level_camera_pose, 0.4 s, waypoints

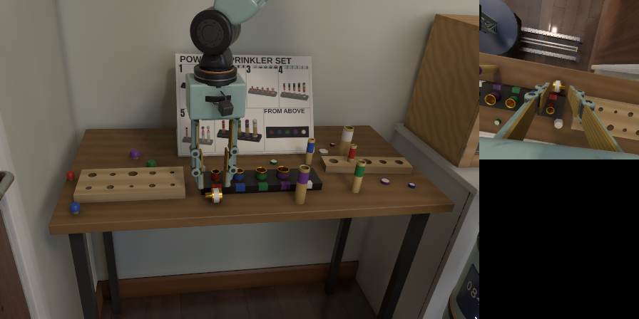R -31 494 804, 2 100 0, -98 2 -21, 51. Base. Camera 1368, 3 48 87, 100 -6 0
R492623451502600500402502479051 B500500500

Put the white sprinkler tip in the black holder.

R492635451500600500402500479051
